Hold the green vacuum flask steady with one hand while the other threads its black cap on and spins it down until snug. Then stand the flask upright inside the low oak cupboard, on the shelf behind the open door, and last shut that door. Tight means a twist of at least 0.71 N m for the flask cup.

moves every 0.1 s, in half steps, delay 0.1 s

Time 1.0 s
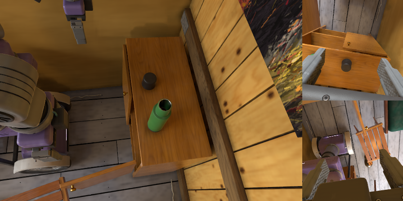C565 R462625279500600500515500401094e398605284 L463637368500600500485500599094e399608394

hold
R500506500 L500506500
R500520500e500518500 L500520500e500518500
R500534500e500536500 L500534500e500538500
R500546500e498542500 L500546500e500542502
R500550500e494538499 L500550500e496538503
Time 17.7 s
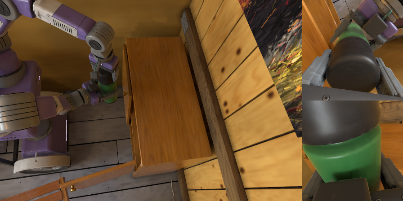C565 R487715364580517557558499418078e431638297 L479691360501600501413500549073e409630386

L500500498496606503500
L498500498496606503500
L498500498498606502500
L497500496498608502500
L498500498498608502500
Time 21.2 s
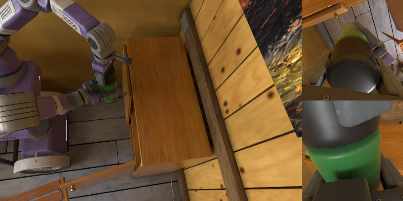C565 R487715364581517556557499418077e430638297 L480692359500600500460500408074e419641404

L498498498500512500500
L500498498500510500500
L500496498500512500500
L498496498500512500500
L498496498500510500500
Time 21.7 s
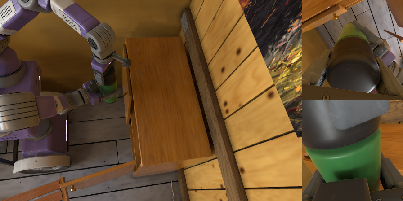C565 R487715364581517556557500418076e431638297 L480692359500600500454500411073e420641404

L498498498498512500500
L500498498498512500500
L500496498500510500500
R498496500498498500500 L498500500500500500500
L498500500
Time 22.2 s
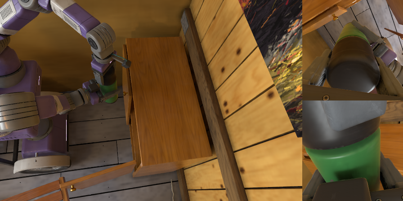C565 R487715364581517556556500417077e431638297 L480692359500600500450501414073e420641404

R500496500500498498500
hold
hold
L500498500500500500521
hold
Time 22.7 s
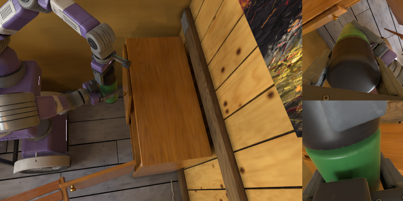C565 R487715364581518556557499418077e430638297 L480692359500600500450500413073e420641404

hold
hold
hold
hold
R500496498500502500500
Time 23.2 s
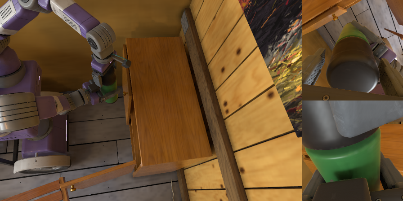C565 R487715364581517556557499418077e431638297 L480692359500600500450500413094e420641404

R500512498 L498486502
R498534500 L498464502
R503560493 L495444509500496500500
R506580485500502500500 L485434521500492500500
R509586468500506502500 L468448540500484500500
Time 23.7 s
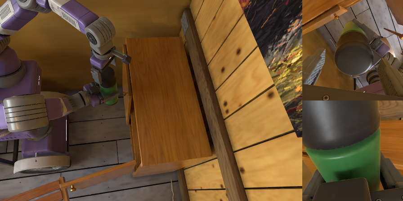C565 R487723363581517556557499418077e436645299 L479685360500600500452500413094e419639403

R510578452500508502500 L453476559500474500500
R516574440500510500500 L445492570500468500500
R521574435500512500500 L445496572500466500500
R521574433500512500500 L445496570500466500500
R519570432500512500500 L445498570500466500500
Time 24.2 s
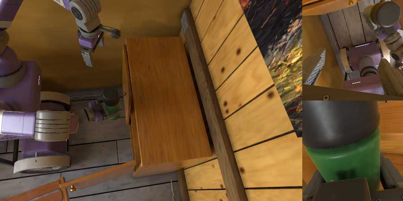C565 R492746350585517549550500413077e447666296 L467677376501600500474500403094e404629416

R517570434500512502500 L447498570500468502500
R519572436500510502500 L451496567500470502500
R519574436498510500500 L458496554500476500500
R515572433498512500500 L470498540500482500500
R515570435500512502500 L484498523500490502500
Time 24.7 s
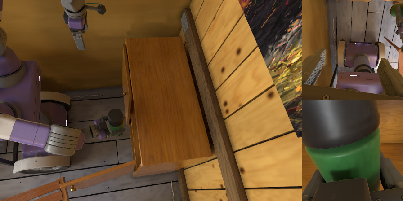C565 R498767332590517540541500409077e450685289 L453677394501600500503500400094e383622423

R517568436500510502500
R516556449500508500500 L498500500500500500500
R510540462500508500500
R506520479
R503506491
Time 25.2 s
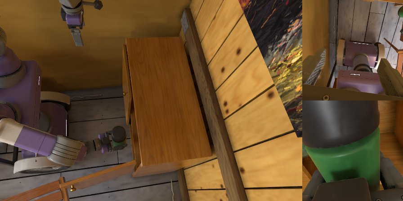C565 R502784317593517532532501405077e448701284 L451677397501600500508500400094e380621423

hold
hold
hold
hold
hold
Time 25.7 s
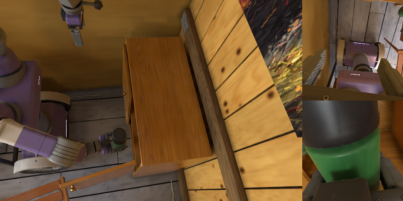C565 R502786316593517531532500405077e448702284 L451677397501600500508500400094e380621423

R500494502
hold
hold
hold
R521496506
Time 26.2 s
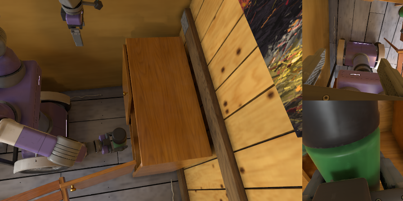C565 R502785316593517531532500405077e448702284 L451677397501600500508500400094e381621423

R545496513
R565496521
R573498524
R578496527500500498500
R578496527
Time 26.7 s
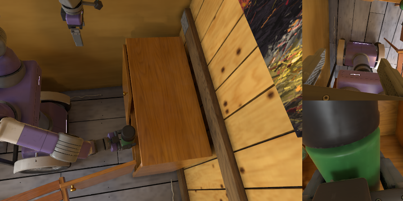C565 R516786320593517531532500405077e449703288 L451677397501600500508500400094e380621423

R578496527
R578494527
R571498522
R560502518500500498500
R542506511
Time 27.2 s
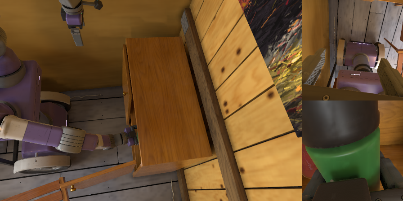C565 R537786328593516532532500405077e450710297 L451677397501600500508500400094e380621423

R523510506
R509506503
hold
hold
hold
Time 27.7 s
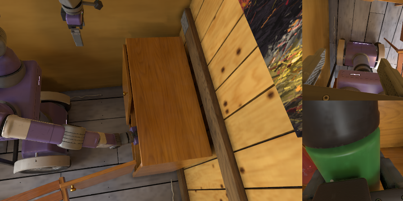C565 R544789330594515532532500405077e448717301 L451677397501600500508500400094e380621423

hold
R502500500
R502504500
R500508500
R498508498
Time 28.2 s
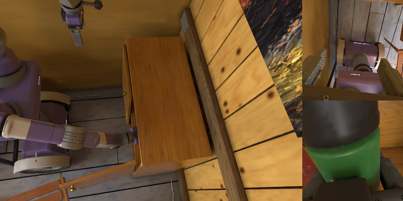C565 R544789330594515532532500405077e448719301 L451677397501600500508500400094e381621423

R498508498
R500496500
R498496500
hold
hold
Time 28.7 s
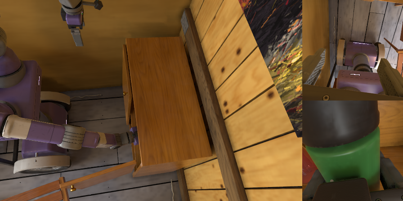C565 R544790330594515532532500405077e447719301 L451677397500600500508500400094e381621423

hold
hold
R500500500500500500517
hold
hold
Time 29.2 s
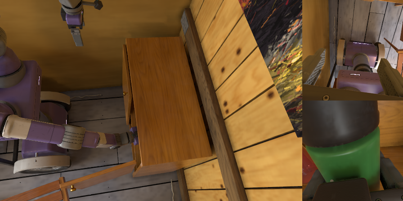C565 R544790330594515532532500405077e447720301 L451677397501600500508500400094e381621423

R498500498
hold
R483502493
R461500486
R439498478
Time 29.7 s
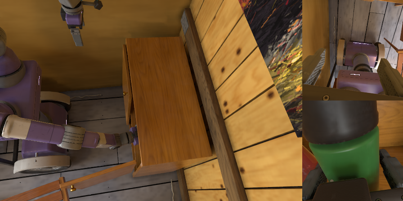C565 R542790329594515532532500405094e448718300 L451677397501600500508500400094e381621423

R424500472500500500496
R416492470
R412478470500500500492
R410468471500498500500
R411462468498494502486
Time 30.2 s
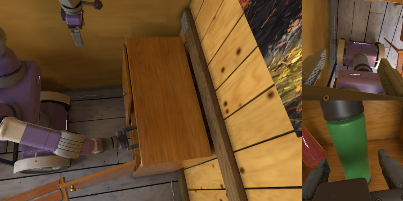C565 R522787322594516531532500405086e449706290 L451677397501600500508500400094e381621423

R417452464495492507500
R423442463492488512483
R431434463488482514500
R437428462485480517482
R439424462483478519500
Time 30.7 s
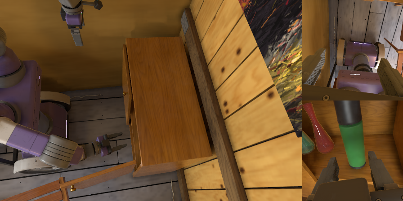C565 R499773312589526538540497409055e447683280 L451677397501600500508500400094e381621423

R441424461483478519483
R441426461483478519500
R438430460483476521483
R441432453483476521500
R446434446483476521490
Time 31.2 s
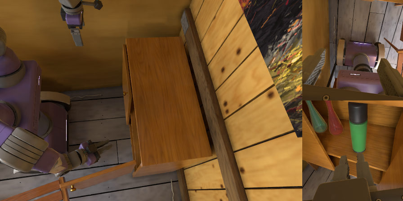C565 R483752301573548549559492420010e432650275 L451677397500600500508500400094e381621423

R454442433481476521500e423426501
R466452421481476521500
R480464408482476523500
R490474396482478523500
R500484391481478521500
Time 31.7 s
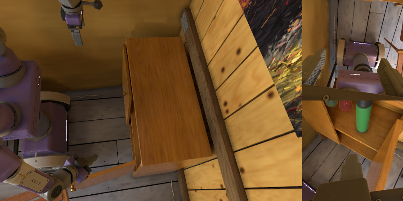C565 R472737282550568553577493437000e414632274 L451677397501600500508500400094e381621423

R505492390481478519500
R507518401483482519500
R505552420487484516500
R502578453491488510500
R502592487
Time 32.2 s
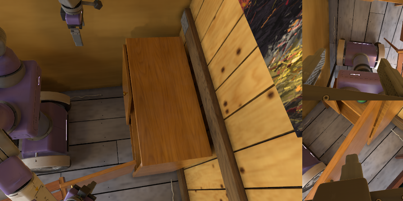C565 R472740254526583548588500453000e423642272 L451677397501600500508500400094e380621423

R501582506498500500500
R499560508
R499534504
hold
R500500500
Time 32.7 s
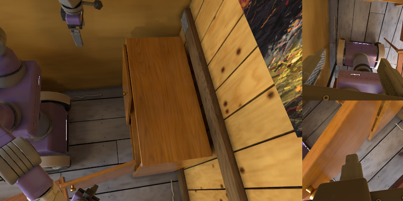C565 R473758254524585548589500455000e431654269 L451677397501600500508500400094e380621423

hold
hold
R496500513
R491500528
R485500545500504498500
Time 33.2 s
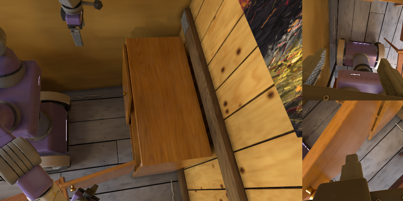C565 R472759255524585548589500455000e431653269 L451677397501600500508500400094e381621423

R482500560502508498500
R481500568504512497500
R483498578506518497500
R489496579506520497500
R494496582506518497500
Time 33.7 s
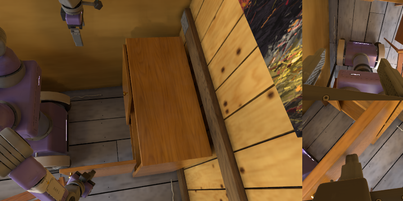C565 R468759271531583546584499446000e427644273 L451677397501600500508500400094e381621423

R502498583506520497500
R508500584506520497500
R516500580506518497500
R523500577506518497500
R529500574505520495500
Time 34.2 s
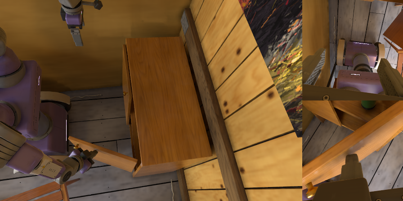C565 R469758294542580543572499431000e424639277 L451677397501600500508500400094e381621423

R534498571505520495500
R542498566503520495500
R548500565503520495500
R555500560503520495500
R562502552503520495500
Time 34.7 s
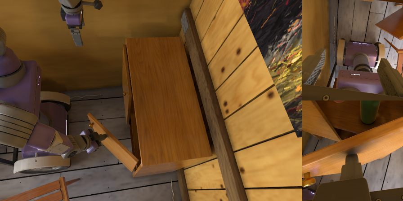C565 R479758313553577537557500418000e430640289 L451677397501600500508500400094e381621423

R569500545503522493500
R570500539503522493500e521516561
R568498531503518493500e517516554
R563498524503516495500
R551498516501514496500
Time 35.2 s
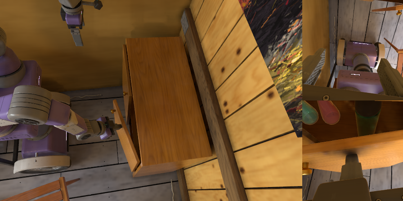C565 R497758325563573527540499409000e436645305 L451677397501600500508500400094e380621423

R537500512502510498500
R521500506502506498500
hold
hold
hold
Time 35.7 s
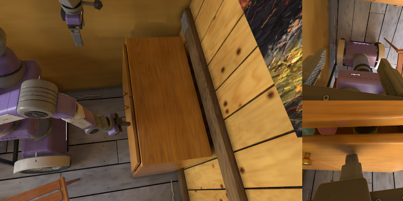C565 R506758328567571523533500405000e438647310 L451677397501600500508500400094e380621423

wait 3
R500500498
hold
hold
R482496499500500500514
R461492497500500500540
